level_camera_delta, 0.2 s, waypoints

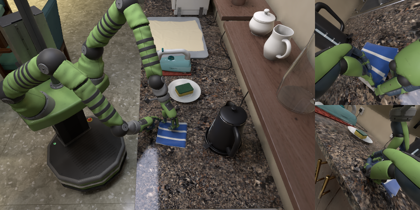R -31 1000 683, 24 96 17, 77 -29 56, 0, tips 35 92 108, 30 119 144, 5 30 68. L 55 968 708, -6 100 5, -72 -7 69, 32, tips 15 -18 147, 23 -65 144, 6 -64 144. Camera 991, 1 76 65, 100 -1 0

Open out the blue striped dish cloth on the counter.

R500503500499500501500t500500500i499495502m500500500 L500505500500500500501t500500500i500500500m501500500
